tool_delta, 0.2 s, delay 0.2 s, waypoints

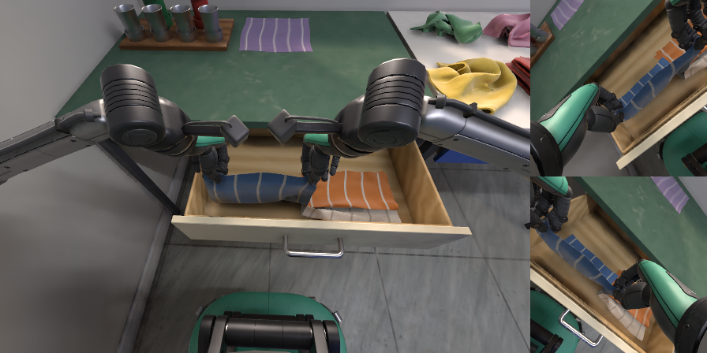R 88 349 207, -1 96 -27, -14 26 96, 0, tips 15 46 122, 21 55 126, 4 52 124, -13 49 122, -27 51 110. L -102 357 214, -1 96 -27, -21 -26 -94, 0, tips 16 -48 121, 22 -57 125, 4 -55 124, -12 -52 122, -28 -54 110. Base. Camera 1151, -1 85 52, 100 1 0

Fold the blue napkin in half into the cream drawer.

R502487491499500500500t502514493i499488495m500497498r500501500l499501500 L502512492500500500500t501488494i498512496m500504498r500500500l500500500 B500500500
